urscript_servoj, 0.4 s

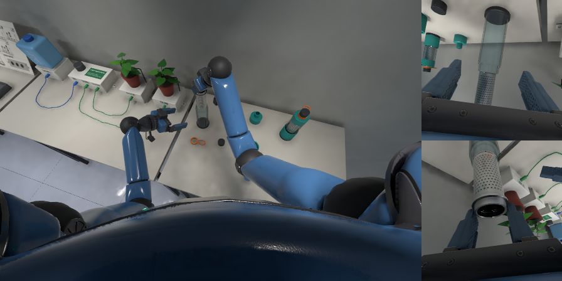R joints -19 28 101 7 -95 -10, 632 3 290, 48 29 -83, -53 85 0, 48. L joints 10 4 99 55 -78 -66, 558 115 176, 46 -73 -50, 85 53 0, 94. Torso joints 745. Base. Camera 93 -5 850, 44 -3 -90, -7 -100 0
servoj([-0.3309, 0.4802, 1.7694, 0.1246, -1.6646, -0.1739]) # right
rq_move(126) # right
servoj([0.1664, 0.0720, 1.7354, 0.9556, -1.3632, -1.1582]) # left
rq_move(0) # left
set_torso([0.745])
set_base([0.000, 0.000, 0.0000])

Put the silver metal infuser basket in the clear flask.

servoj([-0.3317, 0.4657, 1.7601, 0.1236, -1.6399, -0.1762]) # right
rq_move(152) # right
set_base([0.000, 0.000, 0.0002])
